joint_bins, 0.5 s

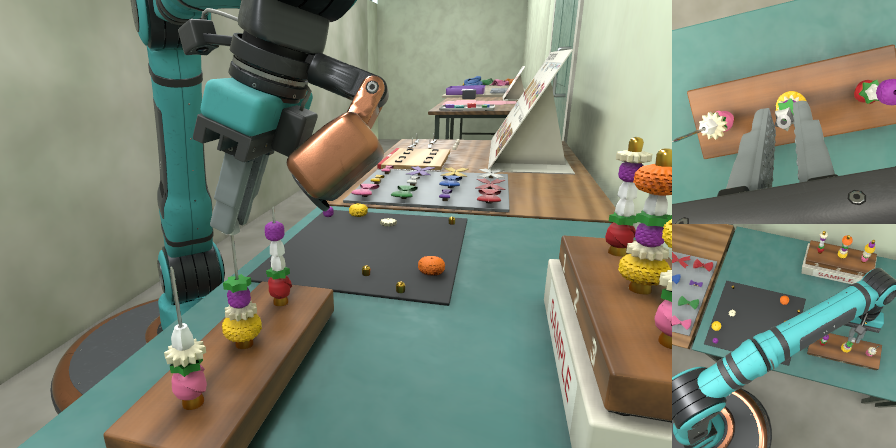R joints 54 15 81 -16 99 -45, 423 -592 175, -37 6 -93, 16 99 0, 16. Camera 582 -982 301, -15 93 -32, 99 15 -4

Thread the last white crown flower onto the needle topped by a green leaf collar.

128 129 141 128 115 131 30
